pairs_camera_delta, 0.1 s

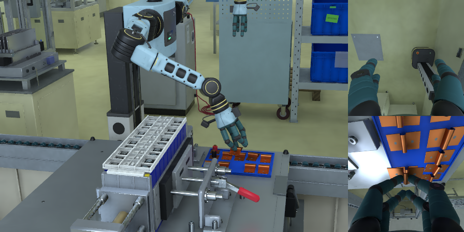R 224 96 1655, 47 87 13, 33 -32 89, 6, tips 19 -12 130, 19 11 130, -19 5 131, -19 -6 131. L 318 -407 2347, 3 94 33, -25 33 -91, 112, tips 19 66 131, 19 -66 131, -19 -66 131, -19 66 131. Base. Camera 734, -3 -94 -33

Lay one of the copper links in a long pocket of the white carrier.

R: position x=-31 y=-52 z=-31 rotation rx=+0.0 ry=-0.6 rz=-0.1 grip=-6 thumb thumb_x=+0 thumb_y=+7 thumb_z=-3 index index_x=+0 index_y=-11 index_z=-5 middle middle_x=+0 middle_y=-13 middle_z=-7 ring ring_x=+0 ring_y=+13 ring_z=-6 | L: position x=+0 y=+0 z=+0 rotation rx=+0.0 ry=+0.0 rz=-0.1 | base forward=+0 left=+0 turn_left=+0.0
